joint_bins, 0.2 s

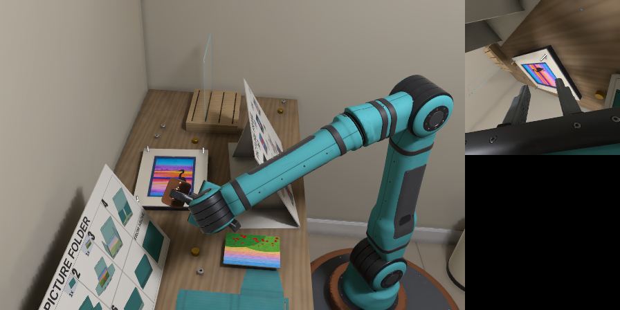R joints -72 0 113 -52 85 52, 392 458 127, 70 -39 -60, -25 66 -71, 41. Base. Camera -342 1015 1001, 59 -53 -61, -65 -76 4

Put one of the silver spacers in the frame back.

129 130 120 158 130 148 88 128 128 128
